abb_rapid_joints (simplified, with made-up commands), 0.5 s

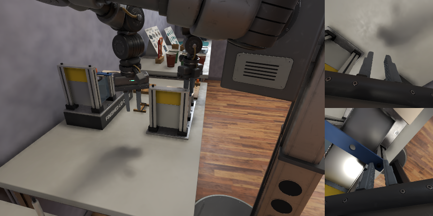R joints 99 5 -113 133 -68 -8 57, 332 -85 960, 0 0 -100, -39 -92 0, 21. L joints 104 31 -115 129 -69 -1 141, 410 216 989, 0 0 -100, 69 72 0, 26. Torso joints 806. Base. Camera 14 666 1301, 46 -75 -47, -85 -53 1
T_ROB_R: MoveAbsJ [98.6,5.3,-112.9,132.9,-67.9,-8.3,56.9], v10, fine, tool0;
T_ROB_R: g_MoveTo 20.5;
T_ROB_L: MoveAbsJ [104.1,31.4,-115.3,128.9,-68.6,-1.4,141.0], v10, fine, tool0;
T_ROB_L: g_MoveTo 26.1;
Set_torso [805.9];
Set_base [0.0,0.0,0.0];

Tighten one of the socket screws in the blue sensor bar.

T_ROB_R: MoveAbsJ [99.0,5.2,-113.1,132.8,-67.4,-8.1,-12.0], v10, fine, tool0;
T_ROB_L: MoveAbsJ [104.3,31.4,-115.2,129.0,-68.6,-1.2,141.0], v10, fine, tool0;
Set_torso [804.4];
